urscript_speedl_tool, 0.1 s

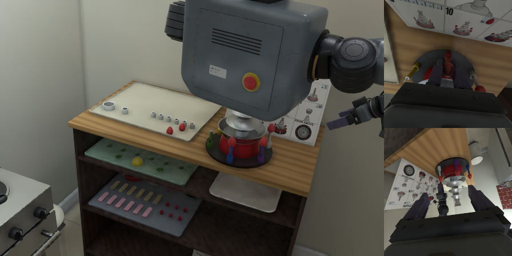R 542 591 1178, -58 64 50, -65 0 -76, 94. L 307 752 1500, 0 100 0, 91 0 -41, 28. Base. Camera 861, 4 49 87, 100 -7 0

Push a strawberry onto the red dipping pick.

speedl(in_tool([0.000, 0.000, 0.000, 0.00, 0.00, 0.00]), a=5) # right
rq_move(0) # right
speedl(in_tool([0.002, -0.001, 0.027, 0.00, 0.00, 0.00]), a=5) # left
rq_move(193) # left
set_base([0.000, 0.000, 0.00])
